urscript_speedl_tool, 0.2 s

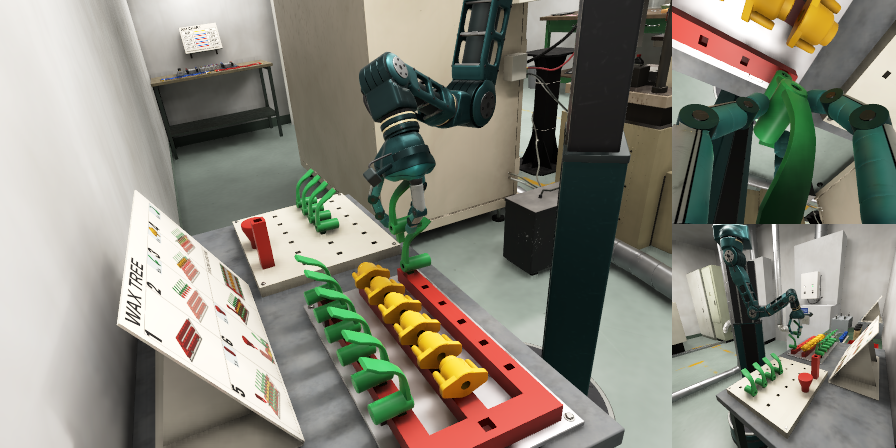R 77 358 715, -5 99 9, -34 -10 93, 36, tips 0 -23 154, 24 14 155, -24 14 155. Base. Camera 1369, -6 44 90, 99 13 0

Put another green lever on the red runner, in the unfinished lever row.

speedl(in_tool([-0.048, -0.118, 0.073, 0.03, 0.04, 0.00]), a=5)
rq_move(219)
set_thumb([0.000, 0.000, 0.000])
set_index([0.000, 0.000, 0.000])
set_middle([0.000, 0.000, 0.000])
set_base([0.000, 0.000, 0.00])
